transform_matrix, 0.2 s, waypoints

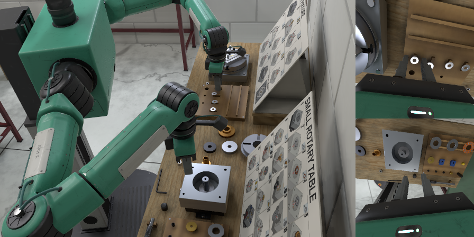R 377 -421 203, 0 0 -100, 3 -100 0, 30. L 516 108 40, 0 0 -100, -27 -96 0, 30. Base. Camera 410 -1024 906, -5 74 -67, 99 -4 -12
right matrix: 1.000 0.029 -0.001 0.377 0.029 -1.000 0.000 -0.421 -0.001 0.000 -1.000 0.203; gripper: 0.030
left matrix: 0.964 -0.268 -0.002 0.516 -0.268 -0.964 0.001 0.108 -0.002 -0.001 -1.000 0.040; gripper: 0.030
base: 0.000 0.000 0.000

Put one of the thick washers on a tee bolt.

right matrix: 1.000 0.029 -0.002 0.377 0.029 -1.000 0.000 -0.421 -0.002 0.000 -1.000 0.203
left matrix: 0.963 -0.268 -0.002 0.516 -0.268 -0.963 0.000 0.107 -0.002 0.000 -1.000 0.033
